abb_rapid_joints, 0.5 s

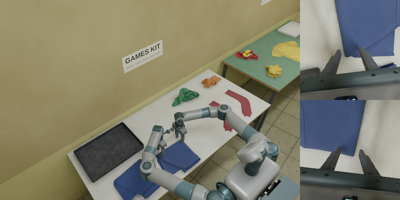R joints 83 19 -91 78 88 -87 -28, 666 -77 64, -8 0 -100, 100 -5 -8, 60. L joints 82 23 -89 78 87 -89 -38, 677 123 66, -8 -1 -100, -100 5 8, 60. Torso joints 693. Base. Camera -119 733 1625, 59 -41 -70, -61 -79 -6
T_ROB_R: MoveAbsJ [83.0,19.1,-91.2,78.3,87.9,-87.5,-27.8], vmax, fine, tool0;
T_ROB_R: g_MoveTo 60.5;
T_ROB_L: MoveAbsJ [82.1,23.5,-89.2,78.1,87.2,-88.5,-38.3], vmax, fine, tool0;
T_ROB_L: g_MoveTo 60.4;
Set_torso [692.5];
Set_base [0.0,0.0,0.0];

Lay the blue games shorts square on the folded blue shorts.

T_ROB_R: MoveAbsJ [79.0,17.3,-92.0,73.2,85.1,-84.5,-30.8], vmax, fine, tool0;
T_ROB_L: MoveAbsJ [78.2,21.8,-89.9,73.3,84.5,-85.4,-41.3], vmax, fine, tool0;
Set_base [-0.1,0.0,0.0];
